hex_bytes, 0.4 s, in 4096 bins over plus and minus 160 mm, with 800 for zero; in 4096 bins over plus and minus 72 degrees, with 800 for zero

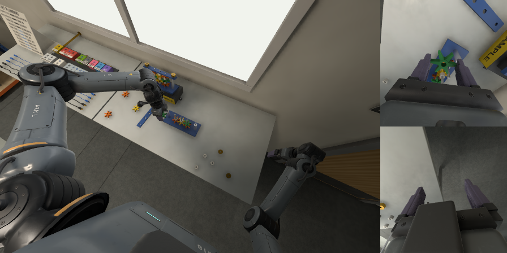R 509 748 90, 0 100 0, 89 0 -46, 94. L -173 704 352, 1 100 0, 14 0 99, 57. Base. Head 28 69. Camera 849, 0 93 36, 100 0 0

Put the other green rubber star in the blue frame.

80080080080080080000052494A82A80080399F6EB800800800800800
